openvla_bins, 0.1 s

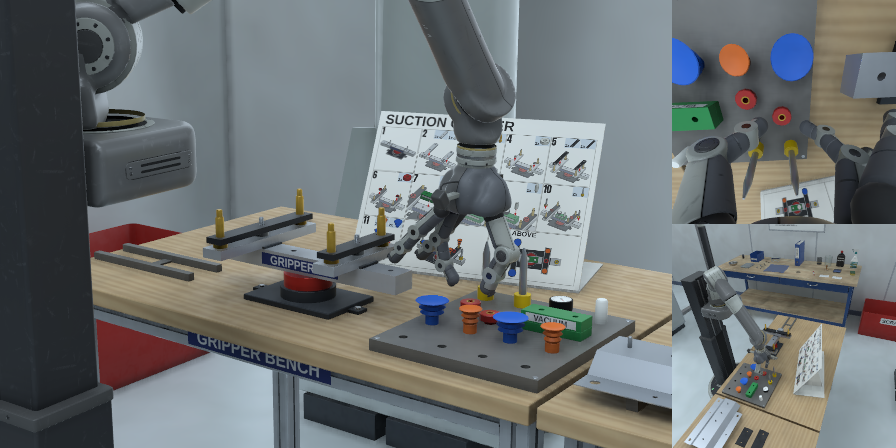R 205 80 1712, -2 97 26, -73 -19 65, 43, tips 0 -34 175, 30 125 157, 0 32 178, -30 118 163. Base. Camera 555, -1 -97 -24

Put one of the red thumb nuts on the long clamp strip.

128 135 130 128 129 128 73 128 128 128 128 128 128 128 128 128 128 129 127 128 128 128
